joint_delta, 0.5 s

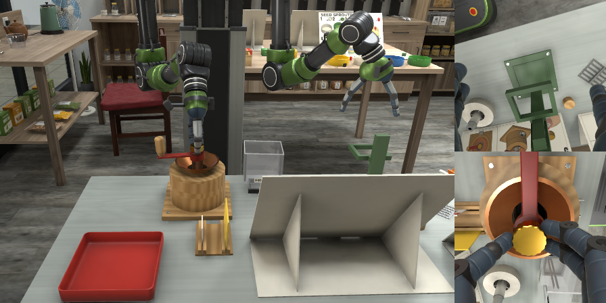R joints -27 -2 119 -15 -80 -160, 458 -57 921, 0 0 -100, -100 -8 0, 28, tips 0 -25 145, 12 20 146, -12 20 146. L joints 32 -3 133 -23 -96 -152, 365 448 990, 0 0 -100, 36 93 0, 126, tips 0 75 145, 12 -74 147, -12 -74 147. Torso joints 656. Base. Camera 1419 -36 1356, -90 6 -43, 6 100 1

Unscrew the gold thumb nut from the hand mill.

R507497508533508453485t500512496i500491497m500490497 B500500500
